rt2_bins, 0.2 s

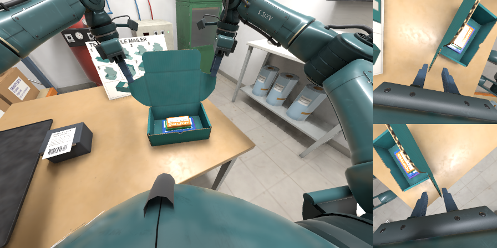R 578 -193 223, 0 16 -99, 97 -25 -4, 36. L 574 127 225, 1 -17 -99, -96 -27 4, 36. Base. Camera 108 -12 433, 68 -11 -72, -15 -99 0

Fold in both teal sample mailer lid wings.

0 130 129 112 128 130 128 172 130 127 112 128 132 128 172 128 128 128
